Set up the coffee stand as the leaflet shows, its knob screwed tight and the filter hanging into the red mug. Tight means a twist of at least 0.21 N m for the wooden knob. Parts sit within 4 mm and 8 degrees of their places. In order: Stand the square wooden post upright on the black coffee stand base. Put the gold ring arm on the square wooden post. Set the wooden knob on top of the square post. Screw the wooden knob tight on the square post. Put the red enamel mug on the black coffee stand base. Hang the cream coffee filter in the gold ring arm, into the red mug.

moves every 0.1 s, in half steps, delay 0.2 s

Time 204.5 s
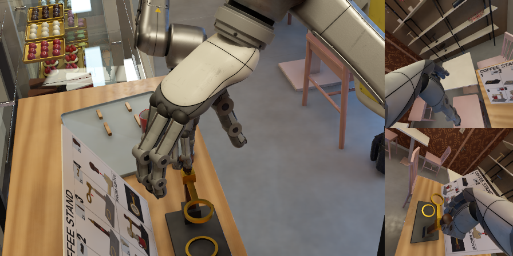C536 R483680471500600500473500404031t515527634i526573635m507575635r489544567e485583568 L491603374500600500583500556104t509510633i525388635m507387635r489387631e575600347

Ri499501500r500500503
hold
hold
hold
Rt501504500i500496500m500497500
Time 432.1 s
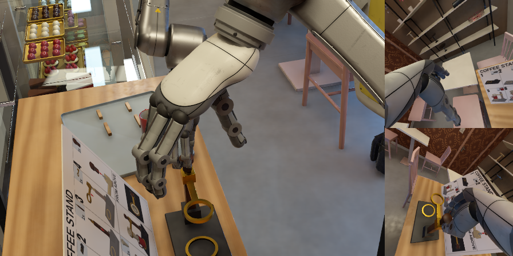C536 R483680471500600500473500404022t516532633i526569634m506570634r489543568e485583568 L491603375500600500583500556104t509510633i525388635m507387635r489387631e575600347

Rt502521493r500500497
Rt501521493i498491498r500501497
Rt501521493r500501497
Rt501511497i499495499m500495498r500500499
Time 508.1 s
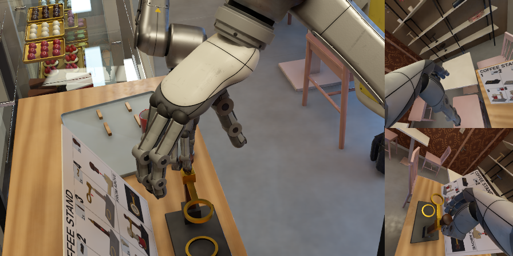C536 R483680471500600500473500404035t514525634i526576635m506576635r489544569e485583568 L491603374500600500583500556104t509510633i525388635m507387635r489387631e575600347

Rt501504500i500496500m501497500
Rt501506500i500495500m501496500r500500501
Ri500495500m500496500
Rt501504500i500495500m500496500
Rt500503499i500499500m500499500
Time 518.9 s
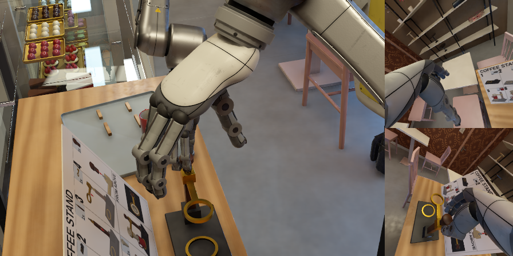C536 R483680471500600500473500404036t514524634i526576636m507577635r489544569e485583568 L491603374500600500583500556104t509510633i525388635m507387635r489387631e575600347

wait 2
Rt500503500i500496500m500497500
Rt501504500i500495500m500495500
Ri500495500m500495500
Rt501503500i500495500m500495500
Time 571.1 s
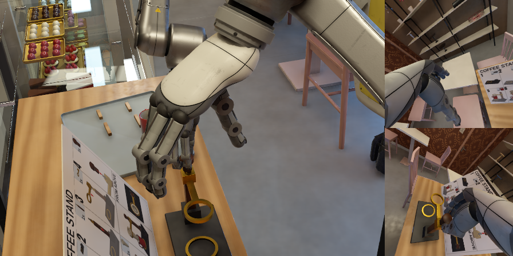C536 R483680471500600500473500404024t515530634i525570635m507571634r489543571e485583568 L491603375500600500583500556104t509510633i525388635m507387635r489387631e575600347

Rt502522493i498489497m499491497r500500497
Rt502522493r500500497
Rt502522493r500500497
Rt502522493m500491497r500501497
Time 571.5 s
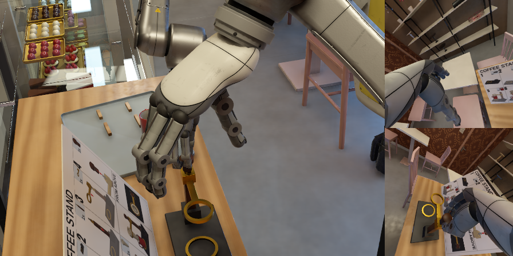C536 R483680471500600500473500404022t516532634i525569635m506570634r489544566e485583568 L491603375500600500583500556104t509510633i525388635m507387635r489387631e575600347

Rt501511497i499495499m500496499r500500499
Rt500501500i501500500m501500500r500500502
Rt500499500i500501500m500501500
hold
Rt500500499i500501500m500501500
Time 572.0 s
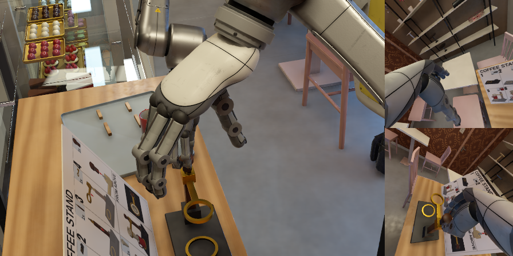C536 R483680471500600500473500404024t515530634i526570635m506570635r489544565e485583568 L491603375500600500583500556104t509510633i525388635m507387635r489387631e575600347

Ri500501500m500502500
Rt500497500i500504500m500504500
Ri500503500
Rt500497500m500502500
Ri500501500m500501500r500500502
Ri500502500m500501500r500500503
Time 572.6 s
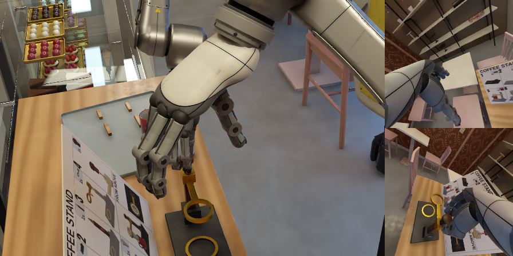C536 R483680471500600500473500404032t515526634i526574635m506575635r489544566e485583568 L491603374500600500583500556104t509510633i525388635m507387635r489387631e575600347

Rt500499500r500500504
Rm501501501
Rr500500502
Rt500502501i500498501m500498501
Rt501504501i500496501m500495500r500500501
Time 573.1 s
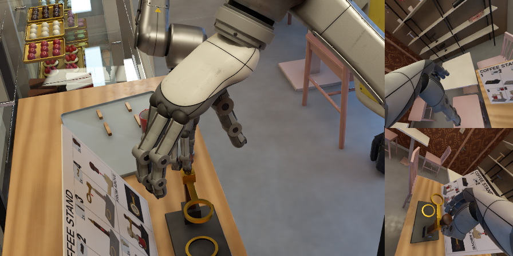C536 R483680471500600500473500404035t514525634i526576635m507576635r489544570e485583568 L491603374500600500583500556104t509510633i525388635m507387635r489387631e575600347

Ri500496500m500494499
Rt501505500i500494500m500495500
Rt500505499i500497499m500498499
Rt501512496i499494498m500495498r500500498
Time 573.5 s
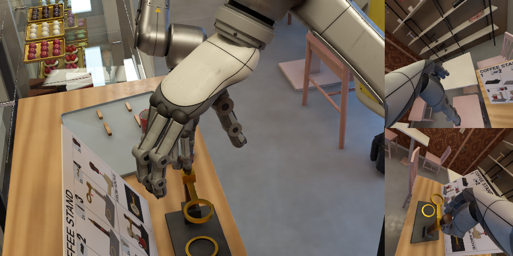C536 R483680471500600500473500404026t515529635i526571636m507571635r489544571e485583568 L491603375500600500583500556104t509510633i525388635m507387635r489387631e575600347

Rt501516495i499493498m500493497r500500497
Rt501514496r500500497
Rt501514496r500500497
Rt501515496m499493497r500500497
Rt501514496r500500497
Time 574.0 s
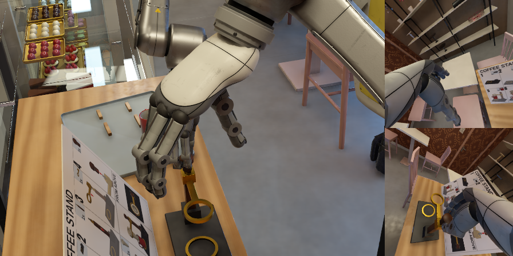C536 R483680471500600500473500404022t515531634i526569635m507570635r489544568e485583568 L491603375500600500583500556104t509510633i525388635m507387635r489387631e575600347

Rt501513496r500500497
Rt500513496i499495498m500495498r500501497
Rt500506498i500497499m500497499r500500499
Rt500500501i500500501m501500500r500500502
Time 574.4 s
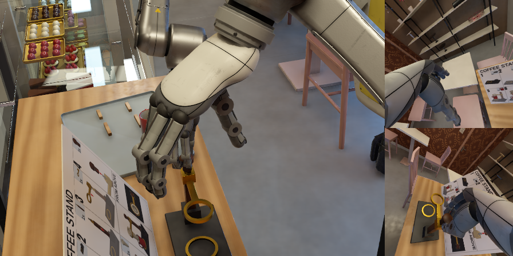C536 R483680471500600500473500404022t515531634i526569635m506570634r489544565e485583568 L491603375500600500583500556104t509510633i525388635m507387635r489387631e575600347

Rt500499500i500501500m500501500
Rm500501500
Rt500500499i500501500m500501500
Rt500499500i500502500m500501500
Rt499496500i500504500m500504500
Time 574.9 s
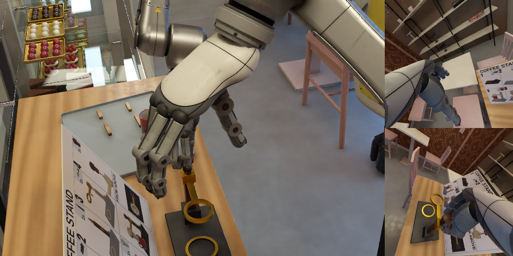C536 R483680471500600500473500404026t515529634i526570635m507571635r489544566e485583568 L491603374500600500583500556104t509510633i525388635m507387635r489387631e575600347

Ri500504500
Rt500498500i500504500r500500501
Rt500499500m500502500r500499503
Ri500502500r500499504
Rr500500504
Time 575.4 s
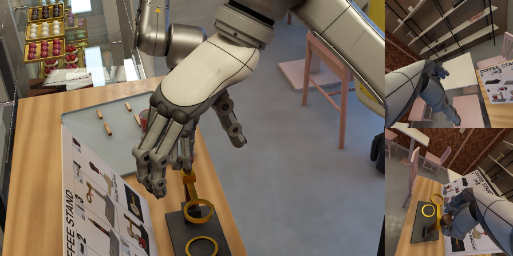C536 R483680471500600500473500404034t514525634i526575635m507575635r489544566e485583568 L491603374500600500583500556104t509510633i525388635m507387635r489387631e575600347

hold
hold
Rt500503500i500497500m500498500r500500501
Rt501504500i500495500m500496500
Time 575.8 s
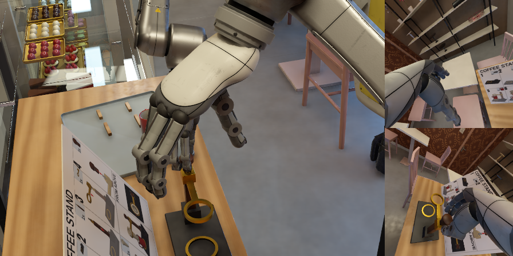C536 R483680471500600500473500404035t514525634i526576635m507576635r489544571e485583568 L491603374500600500583500556104t509510633i525388635m507387635r489387631e575600347

Rt501504500
Rt501503500i500495500m500496500
Rt500503500m500496500
Rt500499500i499500500m500501500
Rt500506498i499498499m500499499r500500499
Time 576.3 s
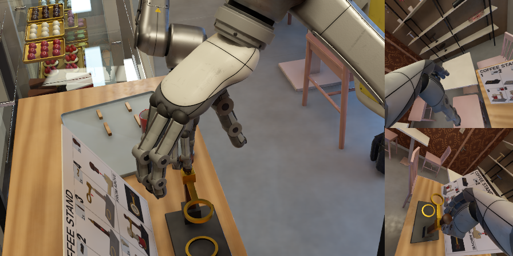C536 R483680471500600500473500404026t515529634i526570635m507571635r489544571e485583568 L491603375500600500583500556104t509510633i525388635m507387635r489387631e575600347

Rt501516496i499493498m500495498r500500497
Rt502523493i499489497m500490497
Rt502521494m500491497r500500497
Rt502522493i498488496m499490496r500500497
Rt502522493r500500497
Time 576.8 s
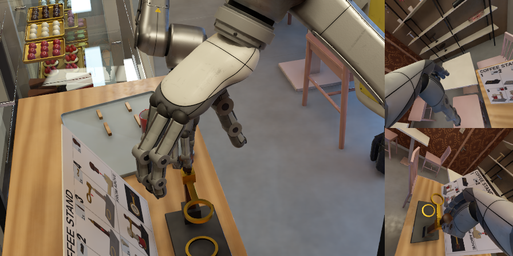C536 R483680471500600500473500404022t516532633i526569635m507570634r489544569e485583568 L491603375500600500583500556104t509510633i525388635m507387635r489387631e575600347

Rt502521493r500500497
Rt502521493i499489497m500491497r500501497
Rt501521493r500501497
Rt501511498i499495499m500495499r500500499
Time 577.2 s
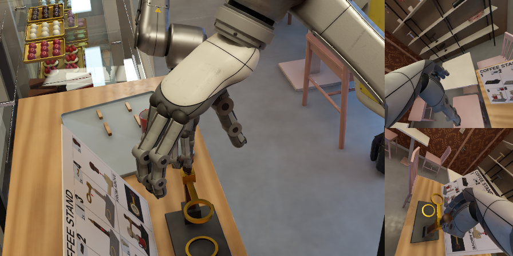C536 R483680471500600500473500404021t516532634i525569635m506569634r489544565e485583568 L491603375500600500583500556104t509510633i525388635m507387635r489387631e575600347

Rt500499500i499500500m499500500r500499502
Ri499501500
Rm500501500
Rt500500499i500501500
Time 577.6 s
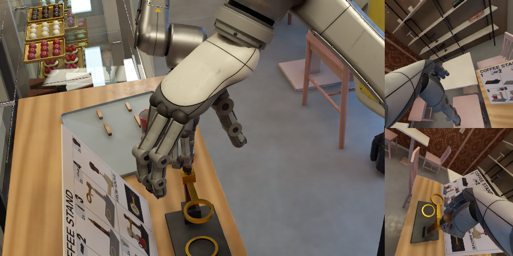C536 R483680471500600500473500404025t515529634i525570635m505570635r489544565e485583568 L491603374500600500583500556104t509510633i525388635m507387635r489387631e575600347

Ri500501500m501502500
Rt500497500i500504500m500505500
Rt499497500m500504499
Rm500502499
Ri500502500m500501500r500500503
Rt500499501i500502500m501501501r500500504
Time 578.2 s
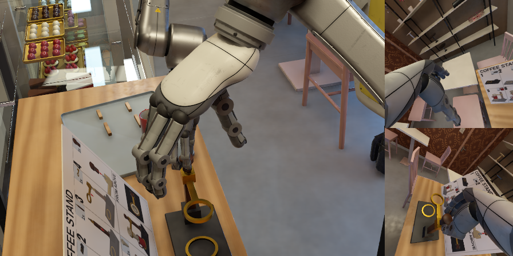C536 R483680471500600500473500404032t515527633i525574635m506575634r489544565e485583568 L491603374500600500583500556104t509510633i525388635m507387635r489387631e575600347

Rr500500504
Rm501501501r500500503
hold
Rt501504500i501497500m500497500
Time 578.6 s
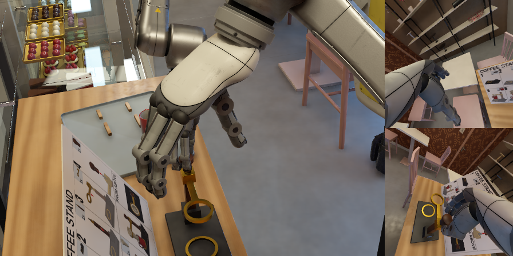C536 R483680471500600500473500404035t514525634i525576635m507576635r489543570e485583568 L491603374500600500583500556104t509510633i525388635m507387635r489387631e575600347

Rt501506500i501495500m500495500r500500501
Ri500495500m500495500
Rt501504500i500495500m500495500
Rt500505498i499499499m500499499
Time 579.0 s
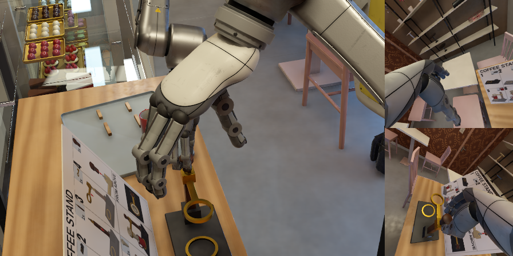C536 R483680471500600500473500404027t515529634i526572635m507572635r489543571e485583568 L491603375500600500583500556104t509510633i525388635m507387635r489387631e575600347

Rt501514496i499495498m500495497r500500497
Rt502522493i499492497m499492496
Rt502521493i499491497m499491496r500500497
Rt502521493m499491497r500500497
Rt501518494i499491498r500500497
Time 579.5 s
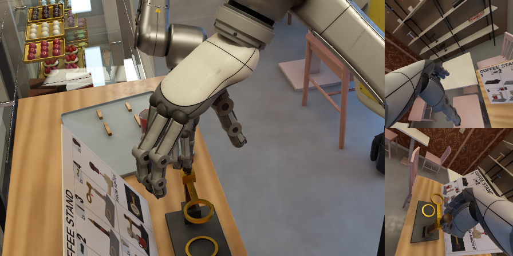C536 R483680471500600500473500404022t516532634i526570634m506571634r489543568e485583568 L491603375500600500583500556104t509510633i525388635m507387635r489387631e575600347

Rt500514496i499493499m500493498r500500497
Rt500514496r500501497
Rt500515496r500501497
Rt500508498i499497499m500497499r500500499
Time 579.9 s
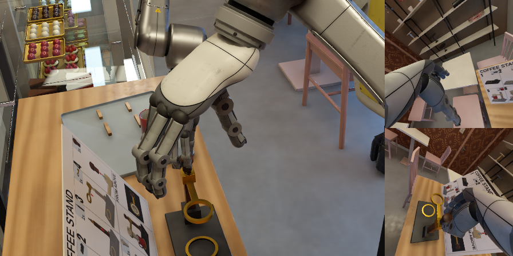C536 R483680471500600500473500404022t516532634i526569635m506570635r489544565e485583568 L491603375500600500583500556104t509510633i525388635m507387635r489387631e575600347

Rt500501500i500500499m499500500r500499502
Rt500500499i500501500m500501500
Rt500500499
Rt500500499i500501500m500501499
Ri500502500m500502500
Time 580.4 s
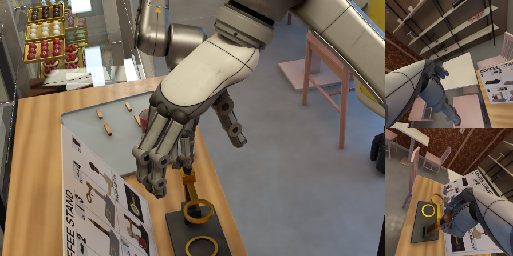C536 R483680471500600500473500404026t515529633i526571635m506571635r489543566e485583568 L491603374500600500583500556104t509510633i525388635m507387635r489387631e576600347

Rt499497500i500504500m500504500
hold
Rm500502500
Rt500498500i500502500r500500502
Rm501501500r500500504
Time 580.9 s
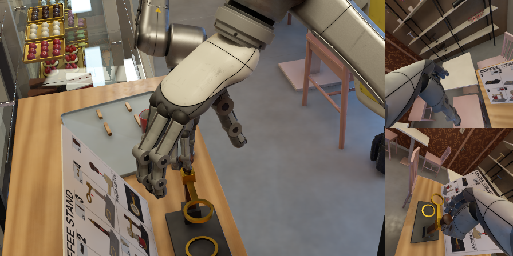C536 R483680471500600500473500404032t515527633i526575635m506575635r489543566e485583568 L491603374500600500583500556104t509510633i525388635m507387635r489387631e575600347

Rt500499501m501501501r500500504
Rt500499501r500500503
Rr500500502
Rt500502500i500498500m500497500
Rt501505500i500496500m500495500
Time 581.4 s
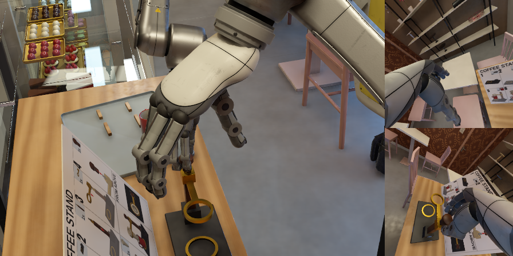C536 R483680471500600500473500404035t514525634i526576635m507576635r489543570e485583568 L491603375500600500583500556104t509510633i525388635m507387635r489387631e575600347

Rt501505500m500495500
Rt501505500i500496500m500495500
Rt500501500i500496500
Rt500507498i499498499m500496498
Rt501514496i499496499m500494497r500500497
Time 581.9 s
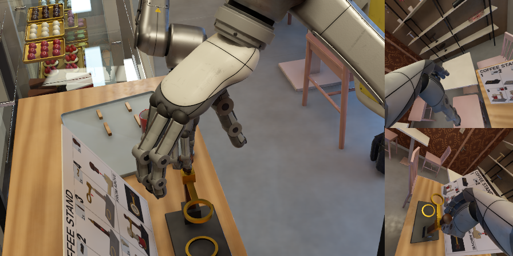C536 R483680471500600500473500404026t515529634i526572635m507571636r489543571e485583568 L491603375500600500583500556104t509510633i525388635m507387635r489387631e575600347

Rt501516496i499496499m499493497
Rt501515496i499495499r500500497
Rt501516496i499494498m499491497r500500497
Rt501515496i499493498m500491497r500500497
